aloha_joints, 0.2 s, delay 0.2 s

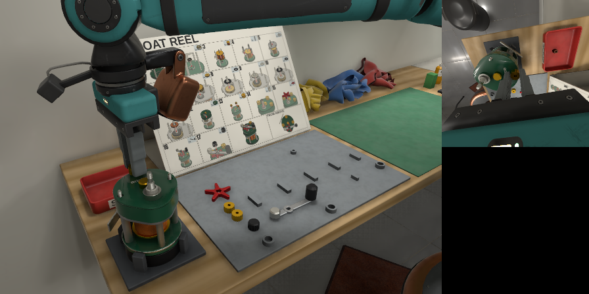R joints -21 23 70 0 87 147, 834 292 139, 0 0 -100, 80 -59 0, 19. Camera 579 667 409, 26 -83 -49, -96 -29 -2
[-0.362, 0.399, 1.221, -0.002, 1.519, 2.570, 0.17]

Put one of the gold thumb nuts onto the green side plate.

[-0.362, 0.397, 1.226, 0.002, 1.511, 2.600, 0.13]
